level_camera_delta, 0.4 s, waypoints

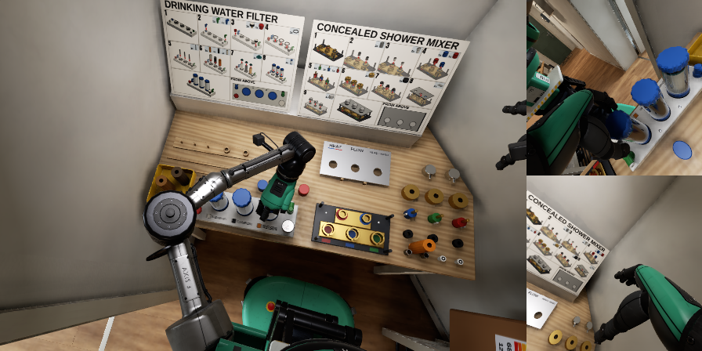R 483 558 267, 6 98 20, 25 -21 95, 96, tips 15 -12 123, 21 106 124, 4 106 125, -13 107 122, -28 104 102. L 12 851 206, 0 100 0, 50 0 87, 67, tips 16 -6 124, 24 -88 126, 6 -87 125, -10 -40 66, -21 -39 59. Base. Camera 1023, -1 95 32, 100 1 0

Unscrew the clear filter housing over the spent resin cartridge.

R500500500 L499501499500495500468t500486500i500512500m500514500r500500500l500499499 B500500500
